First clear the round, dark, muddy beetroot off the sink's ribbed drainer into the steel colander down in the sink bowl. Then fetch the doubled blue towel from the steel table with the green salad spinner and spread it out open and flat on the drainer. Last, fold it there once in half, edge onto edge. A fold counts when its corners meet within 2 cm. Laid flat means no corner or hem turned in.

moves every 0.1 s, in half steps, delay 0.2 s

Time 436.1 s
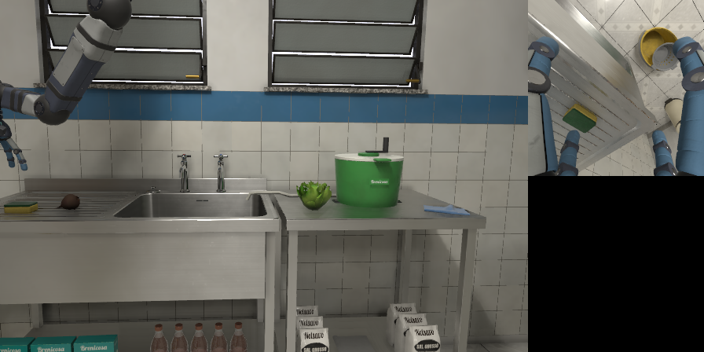C508 R287537548500600500400500493150t500414647i586500647m500586647r414500647e347492526

hold
B502499501
B508496504
B515491509
B523487513
B531483517
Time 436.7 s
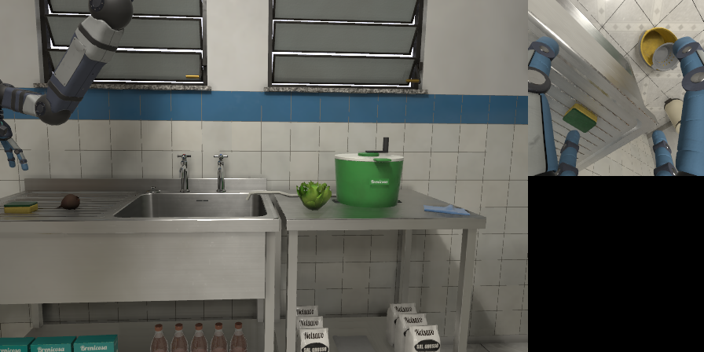C508 R287537549500600500400500492150t500414647i586500647m500586647r414500647e347492527

B538480521
B544477524
B549474527
B554471530
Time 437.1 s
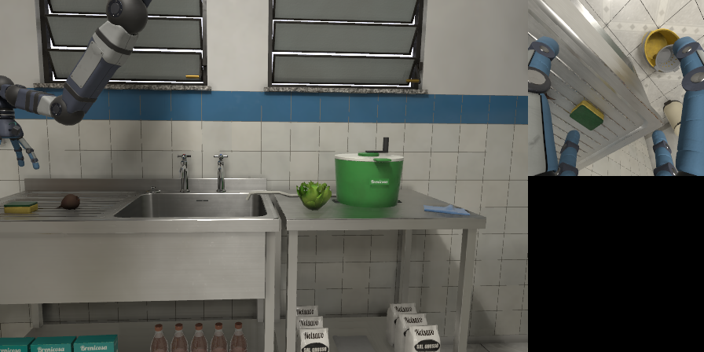C508 R292537557500600500401500487150t500414647i586500647m500586647r414500647e352492537

B558469532
B561468533
B562468534
B563467535
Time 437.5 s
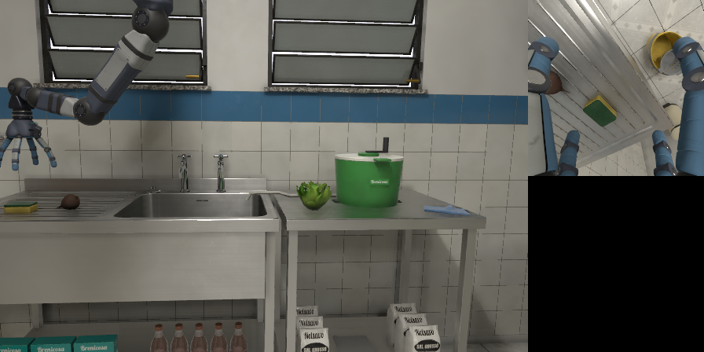C508 R298537572500600500402500478150t500414647i586500647m500586647r414500647e360492556

B563467535
B562468534
B560469533
B557470531
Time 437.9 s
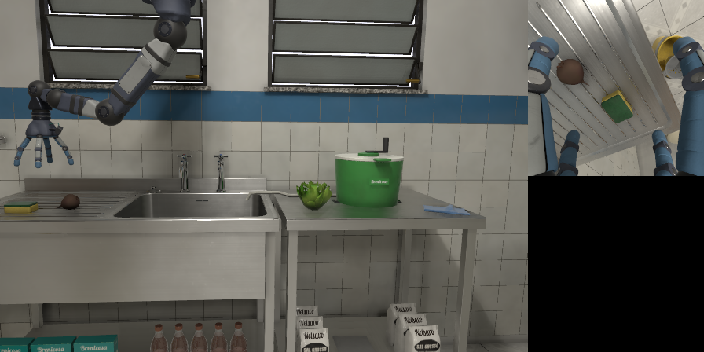C508 R303537590500600500405500468150t500414647i586500647m500586647r414500647e367492580

B552472529
B547475526
B541478523
B535481520
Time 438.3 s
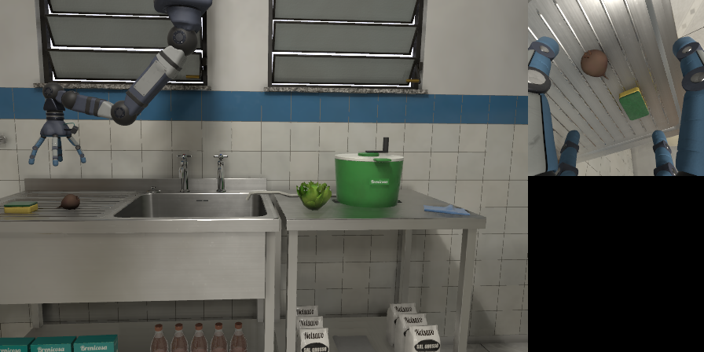C508 R306537605500600500408500460150t500414647i586500647m500586647r414500647e370492602

B528485516
B521489512
B513493507
hold
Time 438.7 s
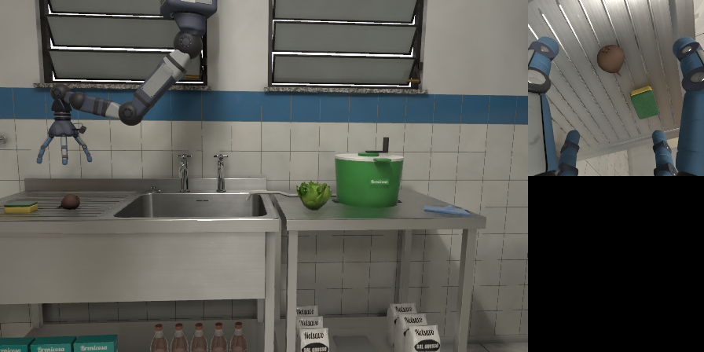C508 R307537615500600500411500454150t500414647i586500647m500586647r414500647e372492618

hold
hold
R500514500500510500500t500503500i497500500m500497500r503500500 B501500500
R502528501500520500500t500507500i493500500m500493500r507500500
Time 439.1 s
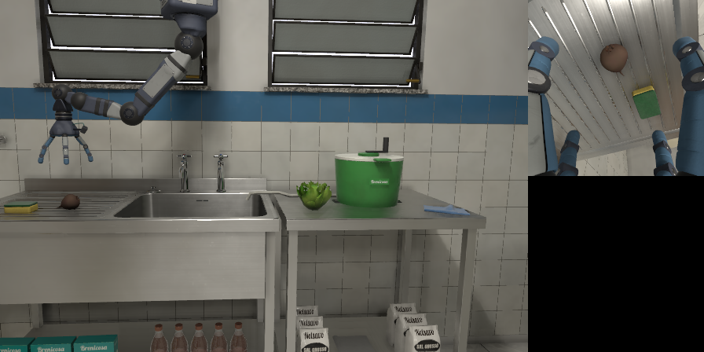C508 R308537616500600500411500454150t500414647i586500647m500586647r414500647e372492619

R504540500500526500500t500510500i490500500m500490500r510500500
R503544499500530500500t500511500i490500500m500490500r510500500
R501544498500532500500t500509500i490500500m500490500r510500500
R500544500500532500500t500507500i489500500m500489500r511500500
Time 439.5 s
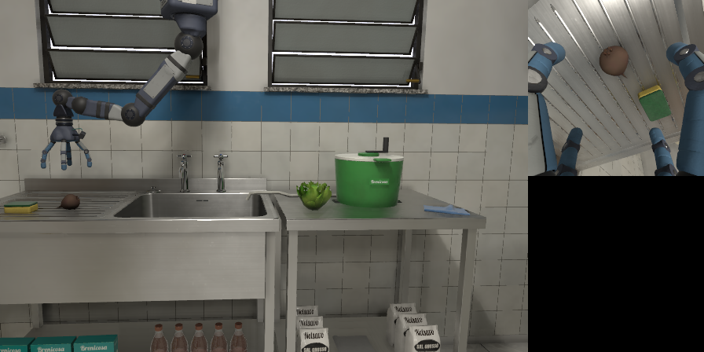C508 R308543616500600500405500468139t500423647i577500647m500577647r423500647e373493620

R503544499500530500500t500505500i490500500m500490500r510500500
R503544499499530502500t500505500i496500500m500496500r504500500
R501540498499528502500t500506500i497500500m500497500r503500500
R503534499500524500500t500503501i489500500m500489500r511500500
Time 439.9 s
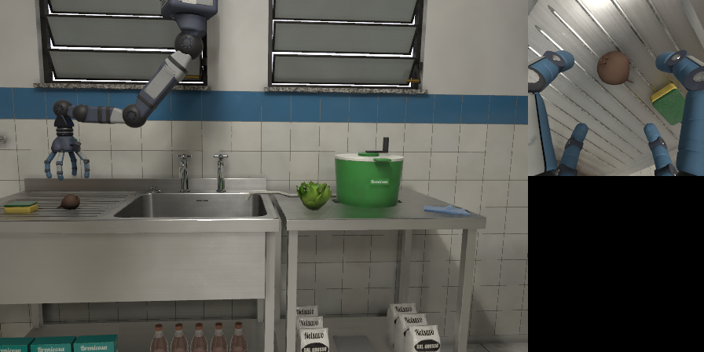C508 R308553616501600500400501490117t500432647i565500647m500565647r435500647e374494620

R500520500t500497500i500500499m500500499r500500499
R500508500500504500500t500499500i500500499m500500499r500500499
Rt500501499i501500500m500501500r499500500
R500498500t500504499i502500500m500502500r498500500
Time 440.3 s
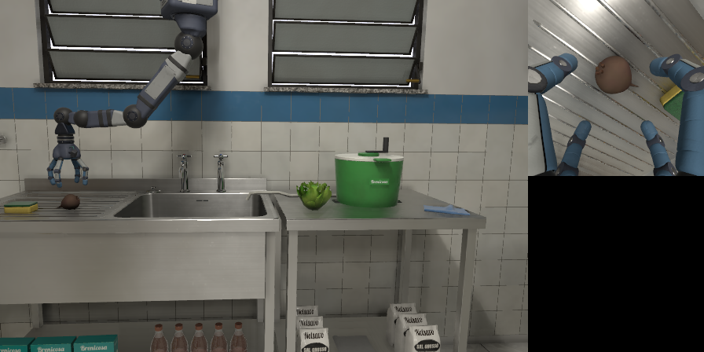C508 R308559616501600500400501504110t500434647i560500647m500560647r440500647e375495619

R502504501501500503500i501500500m500501500r499500500
R502530501499500513500t500501500
R504556502499500519500
R504572500500500504500
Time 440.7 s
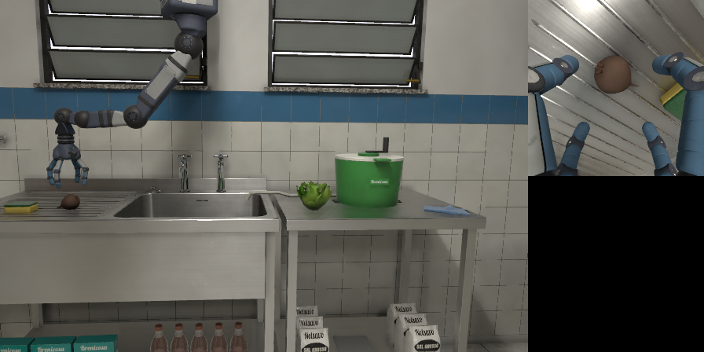C508 R308560616499600500400499505109t500437646i562500647m500562647r438500647e375495620

R500572500501500487500
R496560500
R504548502500500496500
R506528500
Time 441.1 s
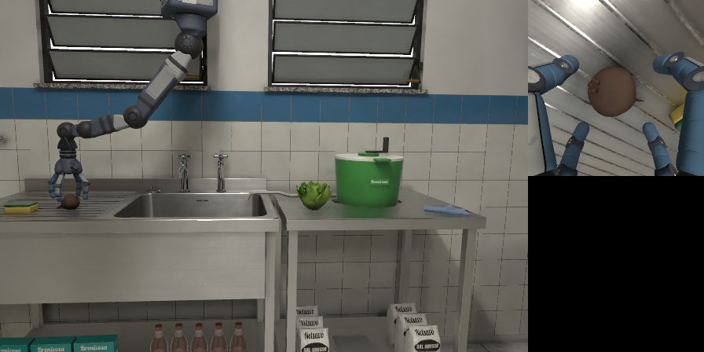C508 R308574616499600500400499505110t500437647i563500646m500563646r437500646e375495619

hold
hold
Rt500502500i498500500m500498500r502500500
Rt500506500i494500500m500494500r506500500
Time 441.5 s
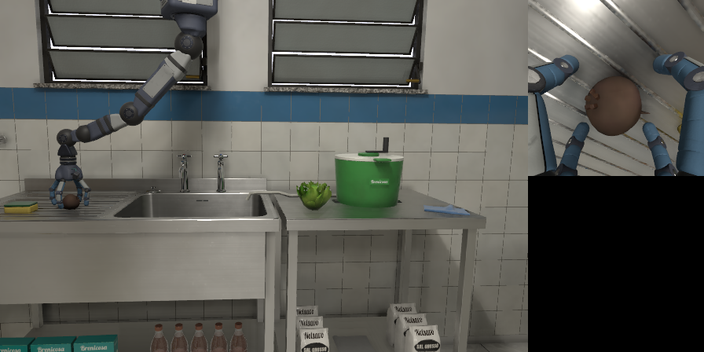C508 R309579616499600500400499505110t500437647i563500646m500563646r437500646e372492619

Rt500509500i491500500m500491500r509500500
Rt500511500i489500500m500489500r511500500
Ri488500500m500488500r512500500
Rt500505500i488500500m500488500r512500500
Rt500505500i488500500m500488500r512500500
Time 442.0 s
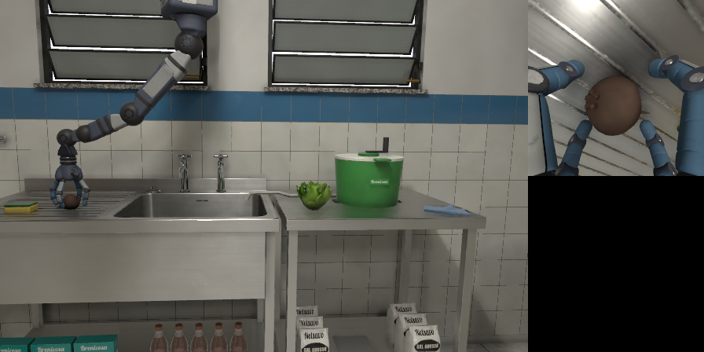C508 R309579616499600500400499505094t500445647i555500646m500555646r445500646e372493619

Rt500507500i488500500m500488500r512500500
Rt500510500i488500500m500488500r512500500
Rt500511500i488500500m500501500r512500500
Rt500512500i488500500r498501500
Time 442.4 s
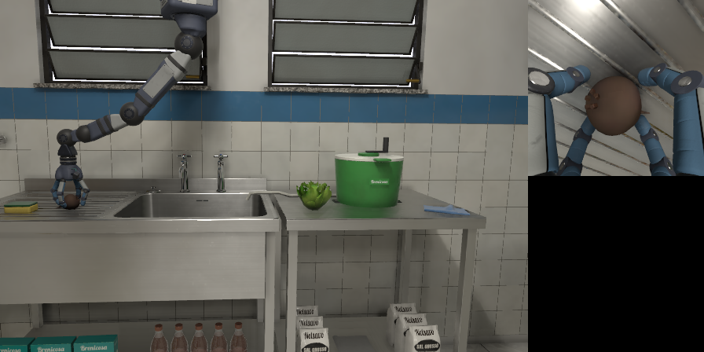C508 R309579616499600500400499505073t500453647i542500647m500542647r458500647e372493619

Rt500503499i496500498m499494498r505501498
Rt500507497i486499495m499483496r516500495
R499502502t500513494i479497490m500474492r527499490
Rt500516494i476498490m500475492r528500490
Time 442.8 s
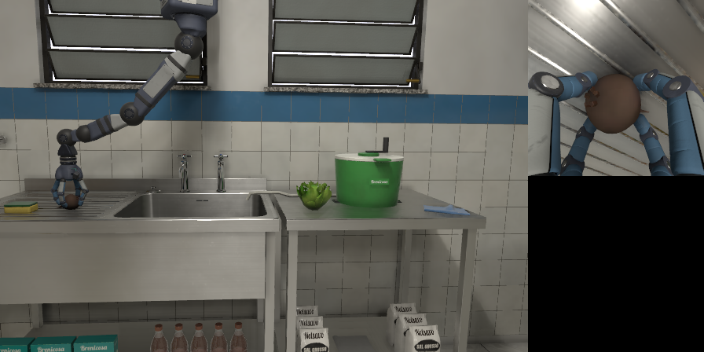C508 R309579616499600500400499505064t500461648i535502648m500541647r460501647e372493619

hold
Rm498478493
hold
Ri477498491m497478493r525500490
R500494500
R500468500501498498500
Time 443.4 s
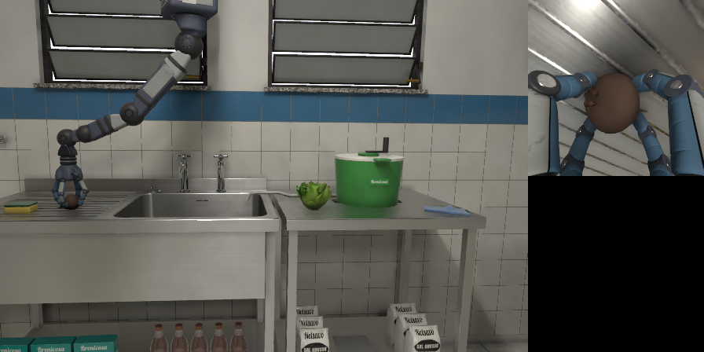C508 R309579616499600500400499505060t500461646i534501646m501536646r463499646e372493620

R502442501501500498500
R517440505501506498500i477497491
R538454513501510498500
R556466521501512498500
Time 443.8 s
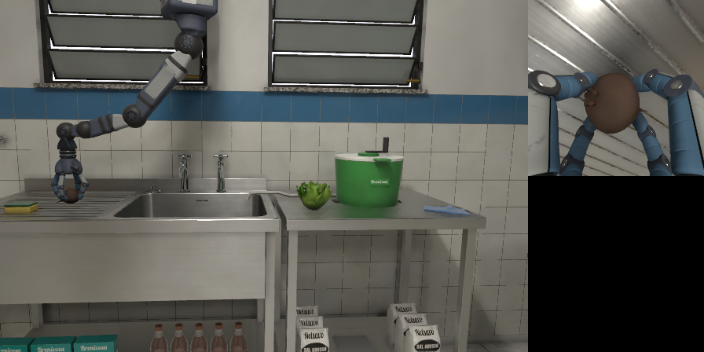C508 R309571616500600500400500505060t500461646i534501646m501536646r463499646e374495619

R574480530500518500500i477496491
R590494535500522500500
R597500538501524498500
R594498539501524498500i477495491m496479492r526500490
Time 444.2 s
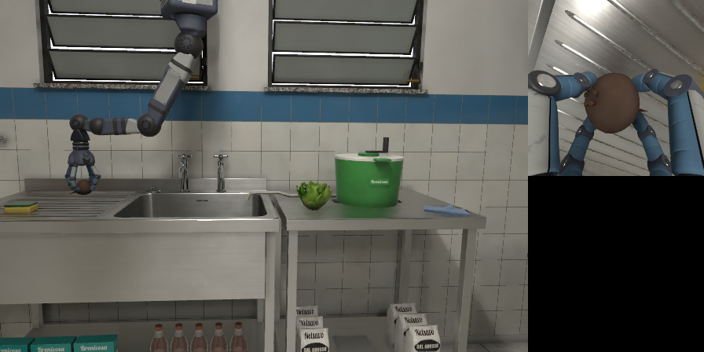C508 R323565621500600500401500516059t500461646i534500646m501536646r463498646e387503622

R597498538500524500500
R597500538500524500500
R597500538501524498500
R595498537501524498500i478495491m496480493r525501491
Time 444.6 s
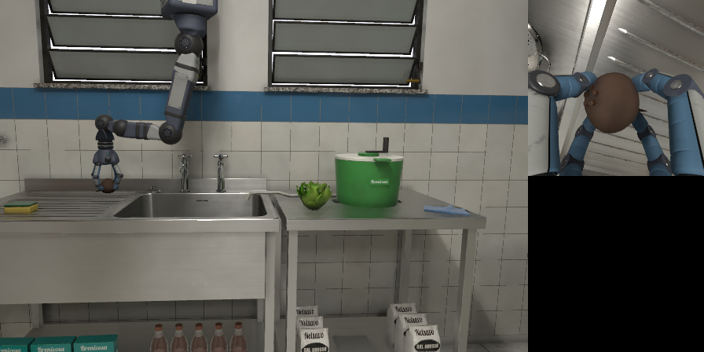C508 R344565629499600500406500534059t500460646i534500646m501536646r463498646e408511624

R596498535501524498500
R595500537501524498500
R597500538501524498500
R597498538500524500500i478494491
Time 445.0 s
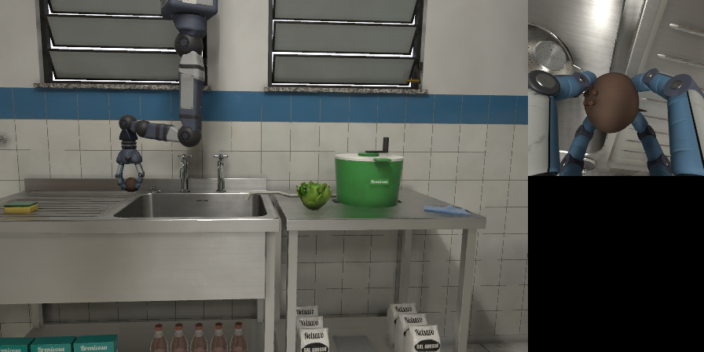C508 R364564637500600500413500550059t500460646i534500646m501536646r463498646e426513623

R595498537502524501500
R595498537503522499500
R595498537501522498500
R591498537501522498500
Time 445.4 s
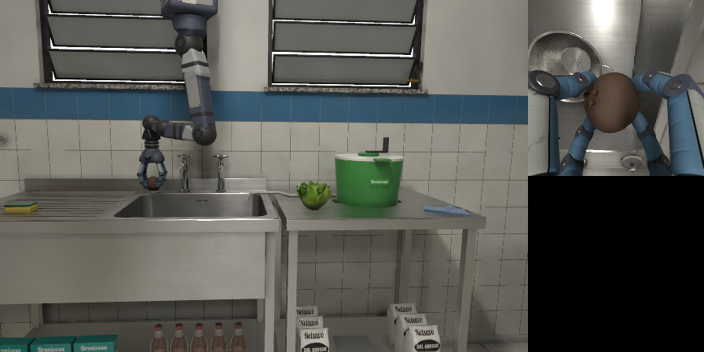C508 R385564645499600500424500564059t500460646i534499646m501535646r463498646e442511615

R583500534503522499500
R568500528503518499500t500517495i478493491m495481494r525500491
R537500515
R510500506
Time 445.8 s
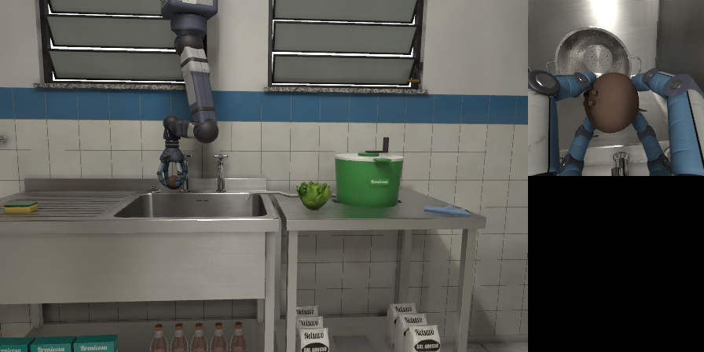C508 R404564652499600499435500576059t500460646i534499646m501535646r463498646e446508601

hold
R499500502501500498500
hold
hold
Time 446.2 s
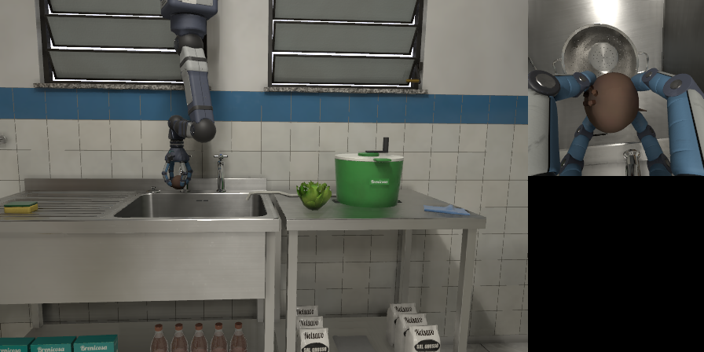C508 R407564653500600500436500577059t500460646i534499646m501535646r463497646e444507597

R500502500t500516495i478492491m495482494r526501490
R500512500e500514500
R500528500e500532500
R500540500e500542500
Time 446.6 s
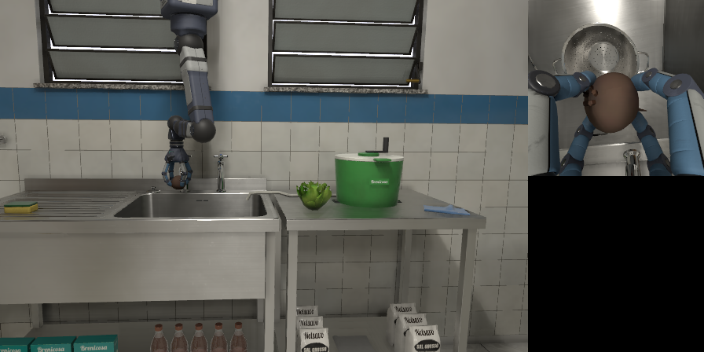C508 R407564653500600500437500577060t500460646i534499646m501535646r463497646e444507598

R500542500e500542500
R500536500e500540500
R500522500i479492491m494483494r525500490e500526500
hold
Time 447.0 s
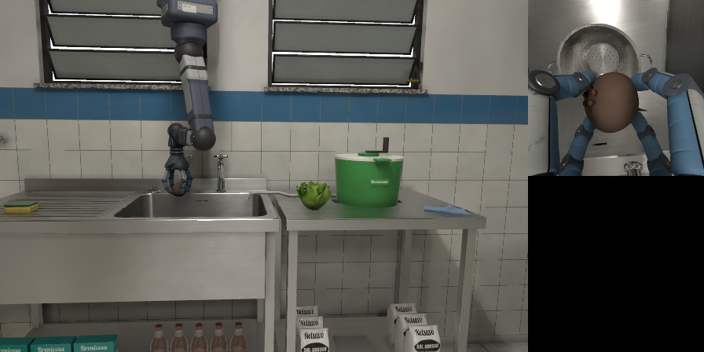C508 R407573653500600500436500577060t500460646i534498646m501535646r463497646e444515598

hold
hold
hold
R513516505500510500500
R528536511500520500500
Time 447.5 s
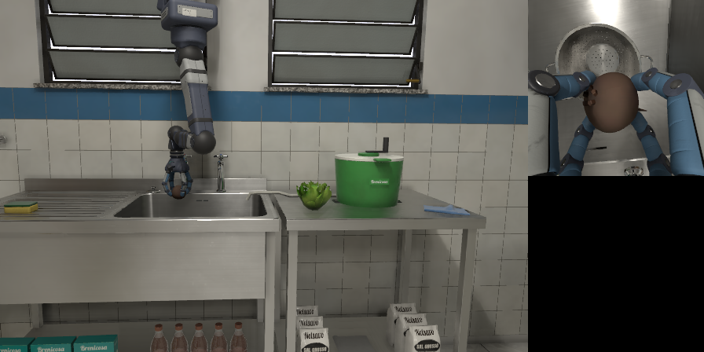C508 R407575653500600500436500577060t500460646i534498646m500535646r463497646e444518598

R539548516500526500500
R541554517500530500500
R539562516500530500500
R533570514500528500500
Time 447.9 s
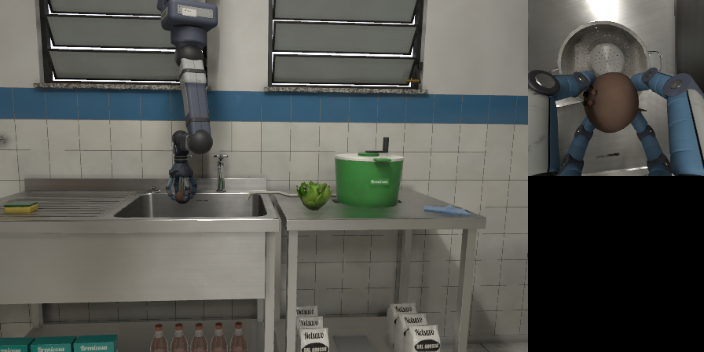C508 R412581655500600500446500584060t500459646i534498646m500535646r463497646e440518595

R523582512500518500500
R516594509
R509600504
R504602502503500499500
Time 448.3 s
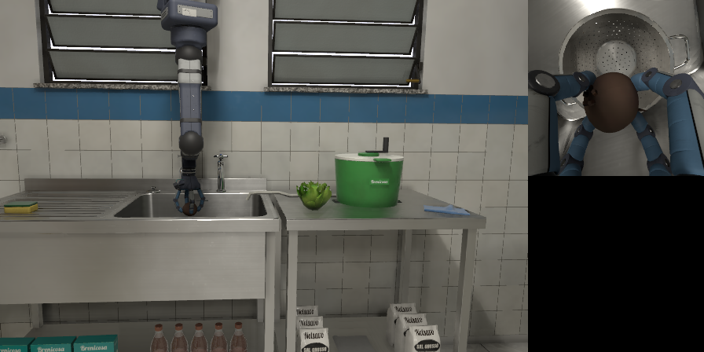C508 R418597658500600499463501593060t500459646i534498646m500535646r463497646e433519595

R500600500
R500598500
R500588500
R501578498
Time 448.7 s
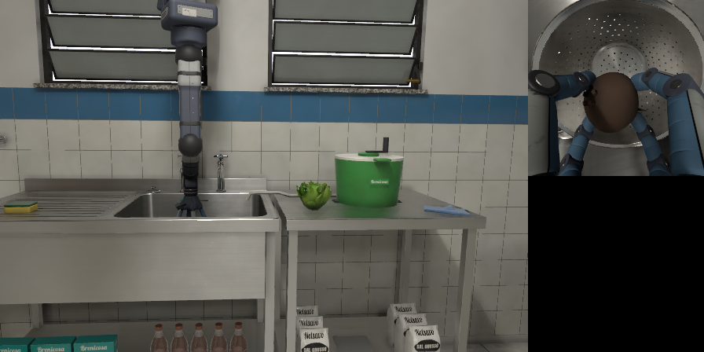C508 R420619659500600500463500593060t500459646i534498646m500535646r463497646e431521603

R501564498t500517495i480492492m493484495
R500550500
R500526500
hold
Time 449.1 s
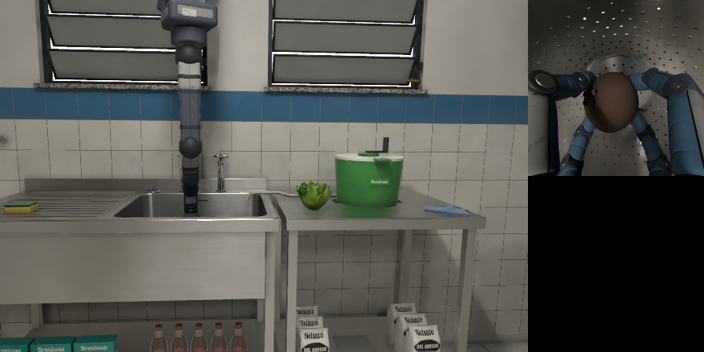C508 R420636659500600500463500593060t500460646i534498646m500535646r463497646e429523615

R501500498
hold
hold
hold
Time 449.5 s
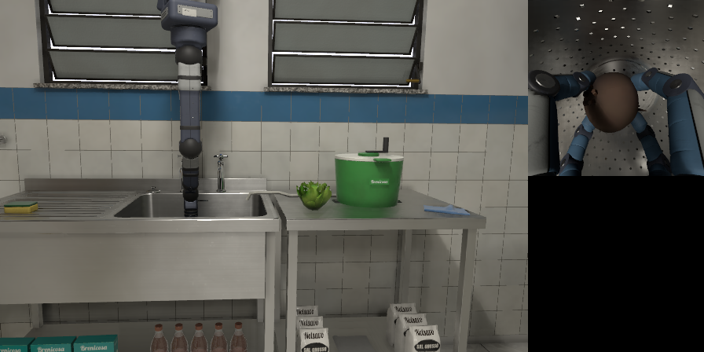C508 R420640658500600500463500593060t500460646i534498646m500535646r463497646e428523619

R500504500
R500508500
R500510500
R500510500
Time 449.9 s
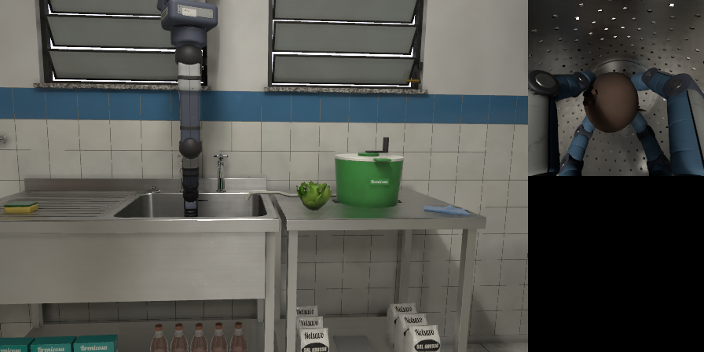C508 R420641659500600500463500593060t500460646i534498646m500535646r463497646e428524620

R500510500
R499510502
R500512500
R500498500
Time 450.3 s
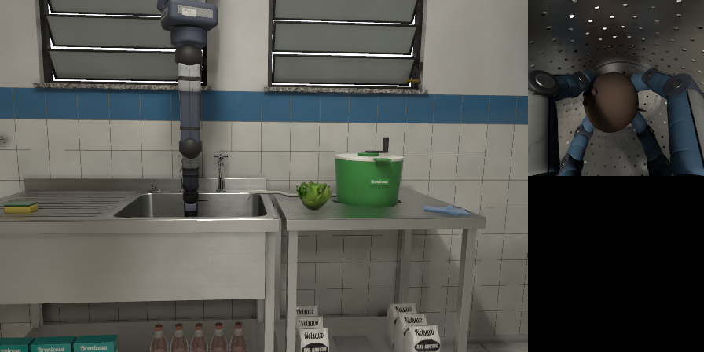C508 R420643659500600500463500593060t500459646i534498646m500535646r463496646e427524623

Ri478502491m500478492r524504491
hold
hold
R501500498
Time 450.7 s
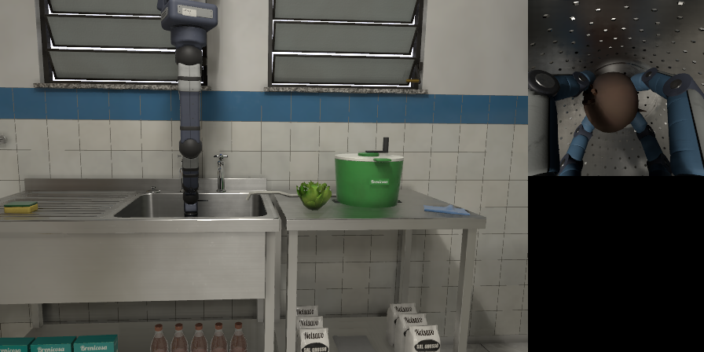C508 R420643659500600500463500593059t500459646i534499646m501535646r463497646e427524623

hold
Rt500512497i483499494m499483494r519502494
Rt500504499i494500498m499494498r507500498
Rt500499500i501500500m500500501r499500500
Rm500501500
Rt500499500
Ri500499500r500500499
Rt500497500i502500500m500502500r498500500
